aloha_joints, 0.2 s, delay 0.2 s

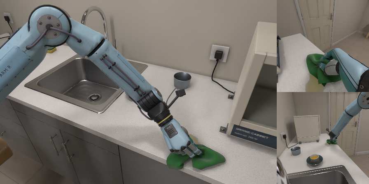R joints 35 48 -19 96 103 -35 0, 595 -692 26, 30 -56 -77, -83 -55 7, 0, tips 21 51 120, 24 64 127, 6 50 122, -10 43 56, -22 42 51. Torso joints 630. Camera 120 -733 600, 71 39 -59, 46 -89 -3
[0.613, 0.839, -0.326, 1.676, 1.790, -0.602, 0.005, 0.00, 0.021, 0.051, 0.120, 0.024, 0.064, 0.127, 0.006, 0.050, 0.122, -0.010, 0.043, 0.056, -0.022, 0.042, 0.051, 0.630]

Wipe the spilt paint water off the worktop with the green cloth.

[0.587, 0.823, -0.336, 1.725, 1.766, -0.602, 0.054, 0.00, 0.021, 0.080, 0.100, 0.020, 0.036, 0.115, 0.005, 0.039, 0.115, -0.010, 0.043, 0.056, -0.021, 0.041, 0.052, 0.630]
